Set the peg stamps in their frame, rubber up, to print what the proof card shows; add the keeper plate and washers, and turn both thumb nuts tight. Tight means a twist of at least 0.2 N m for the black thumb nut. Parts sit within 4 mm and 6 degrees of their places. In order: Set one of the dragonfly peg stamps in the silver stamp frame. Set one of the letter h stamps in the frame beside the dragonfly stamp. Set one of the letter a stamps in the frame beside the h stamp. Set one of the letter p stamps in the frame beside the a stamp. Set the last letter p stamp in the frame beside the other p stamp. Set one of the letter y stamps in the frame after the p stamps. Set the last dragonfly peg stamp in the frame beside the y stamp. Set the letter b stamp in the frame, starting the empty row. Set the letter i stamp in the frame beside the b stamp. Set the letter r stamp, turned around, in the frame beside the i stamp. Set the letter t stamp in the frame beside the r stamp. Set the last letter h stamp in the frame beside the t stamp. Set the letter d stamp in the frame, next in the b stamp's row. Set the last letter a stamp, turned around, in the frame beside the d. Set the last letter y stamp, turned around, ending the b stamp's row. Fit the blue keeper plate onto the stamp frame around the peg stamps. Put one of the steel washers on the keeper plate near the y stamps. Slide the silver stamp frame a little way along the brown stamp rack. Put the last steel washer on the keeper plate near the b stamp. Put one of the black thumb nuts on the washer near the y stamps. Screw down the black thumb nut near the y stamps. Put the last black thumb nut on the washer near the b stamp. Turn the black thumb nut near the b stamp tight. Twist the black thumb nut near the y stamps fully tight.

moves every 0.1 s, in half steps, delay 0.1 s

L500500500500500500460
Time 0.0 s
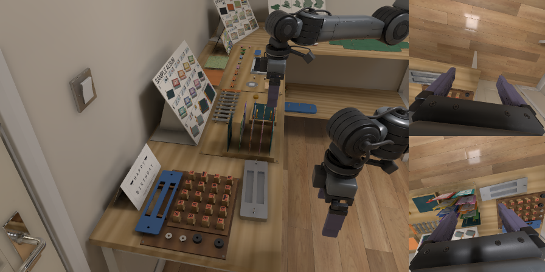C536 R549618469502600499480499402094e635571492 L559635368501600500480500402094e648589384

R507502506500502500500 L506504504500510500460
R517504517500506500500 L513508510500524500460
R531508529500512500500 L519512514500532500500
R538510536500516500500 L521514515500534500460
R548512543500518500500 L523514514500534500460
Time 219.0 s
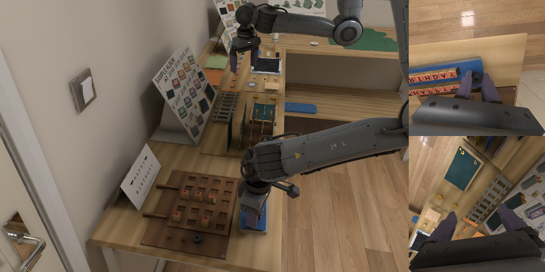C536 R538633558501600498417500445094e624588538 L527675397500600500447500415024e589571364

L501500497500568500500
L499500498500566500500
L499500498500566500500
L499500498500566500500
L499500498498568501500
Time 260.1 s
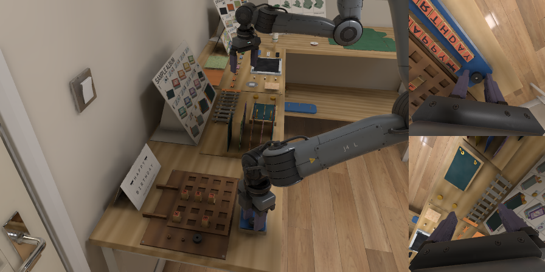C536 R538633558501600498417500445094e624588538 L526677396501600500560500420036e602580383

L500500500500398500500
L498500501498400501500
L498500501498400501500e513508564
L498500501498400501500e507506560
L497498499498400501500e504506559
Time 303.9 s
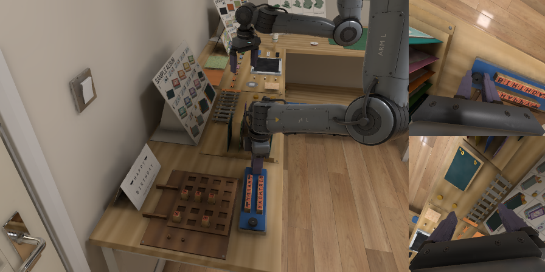C536 R538633558501600498417500445094e624588538 L536676451501600500496500400025e579583384

L498502501500586500500
L498502501500586500500
L497502499500586500500
L497502499500586500500
L497502499500586500500
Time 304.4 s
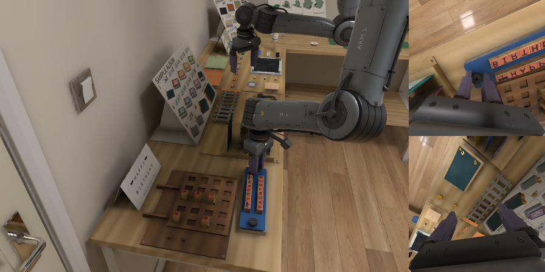C536 R538633558501600498417500445094e624588538 L537676451500600499424500434025e563579380

L497502499500586500500
L497502499500586500500
L497502499500586500500
L497502499500586500500e449478503
L496502500500586500500
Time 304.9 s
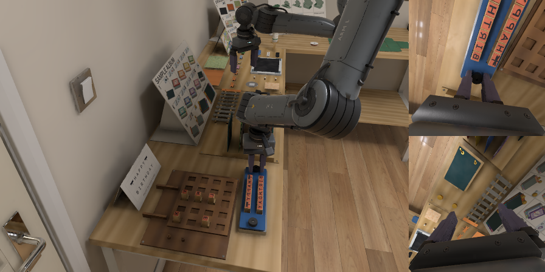C536 R538633558501600498417500445094e624588538 L537676451500600499401500510025e550574380

L496502500500586500500
L496502500500586500500
L496502501500586500500
L496502501501586502500
L496502501501586502500
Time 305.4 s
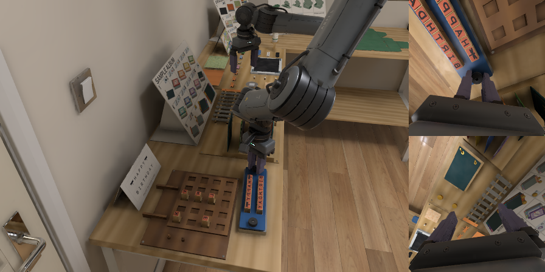C536 R538633558501600498417500445094e624588538 L537676450500600500440500580025e538569382

L496500501500584500500
L496500501500584500500
L496500501501586502500
L496500501501584502500
L496500501500568500500
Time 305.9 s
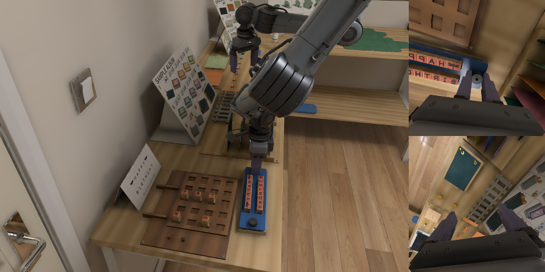C536 R538633558501600498417500445094e624588538 L537676450500600500509500600025e529564386

L498500501500548500500e476484516
L498500501501526502500
hold
L498500501500502500500
hold
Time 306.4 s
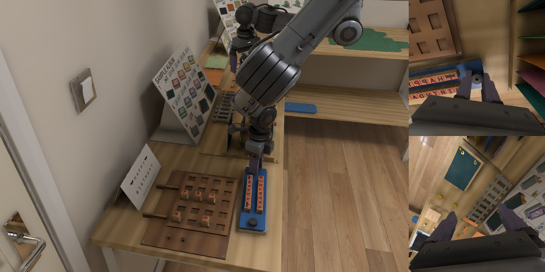C536 R538633558501600498417500445094e624588538 L537676450499600500553500585025e524561389

hold
L498500501500500500515
L498500501500500500511
hold
hold
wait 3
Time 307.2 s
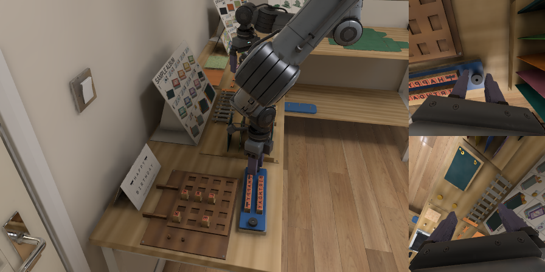C536 R538633558501600498417500445094e624588538 L537676450500600500553500585037e524561389

hold
L504502499500496500500
L504502499500478500500
L502500499500456500500
L500500500500428500500
L500500500500408500500
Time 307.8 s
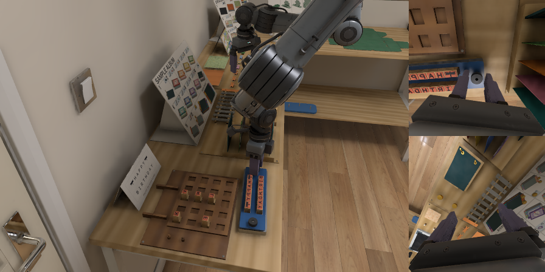C536 R538633558501600498417500445094e624588538 L537676450500600500542500591036e526562388

L499500498500400500500
L500500500501398502500
L500502500500398500500
L500502500500400500500
L500500500500400500500
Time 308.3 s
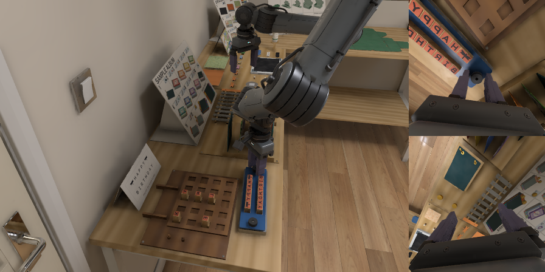C536 R538633558501600498417500445094e624588538 L538676451500600500447500585036e538569382

L500500500500398500500
L500500500500398500500e541520494
L500500500500398500500
L500500500500400500500
L503500501500400500500
